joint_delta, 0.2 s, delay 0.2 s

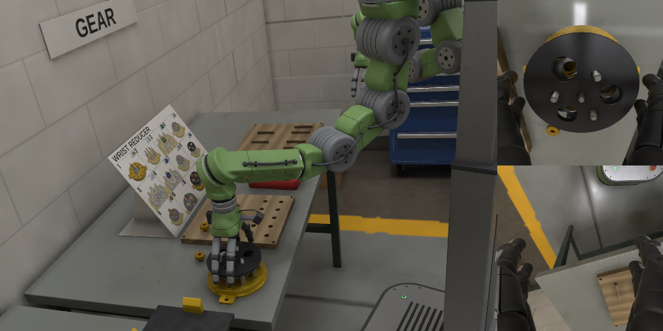R joints 31 -38 94 62 105 165 -16, 377 -371 144, 0 0 -100, 0 100 0, 126, tips 18 -74 147, 18 74 147, -18 74 147, -18 -74 147. L joints 60 7 47 53 130 135 -3, 322 612 40, 0 -1 -100, -30 95 -1, 126, tips 18 82 142, 18 -81 142, -18 -81 143, -18 81 143. Torso joints 763. Base. Camera -330 1333 761, 55 -71 -44, -82 -56 -14

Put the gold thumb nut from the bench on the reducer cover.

L500496528493477533477500t500488504i500511504m500512504r500488504 B500500500
